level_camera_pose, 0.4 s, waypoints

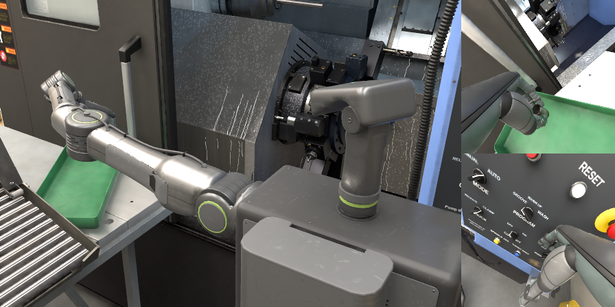R 671 464 763, 0 100 0, 55 0 84, 114, tips 18 -13 147, 25 124 148, 5 125 149, -15 125 145, -33 123 122. L -404 729 1509, 1 100 0, -68 1 -73, 16, tips 18 -34 148, 25 -69 149, 4 -68 149, -15 -64 145, -33 -65 130. Camera 1754, 0 45 89, 100 0 0
R668616441500600500555500584114t500500500i500500500m500500500r500500500l500500500 L399682627501600500432501427016t500500500i500500500m500500500r500500500l500500500

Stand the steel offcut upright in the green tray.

L396686628500600500439500421002t500482495i499510496m501506498
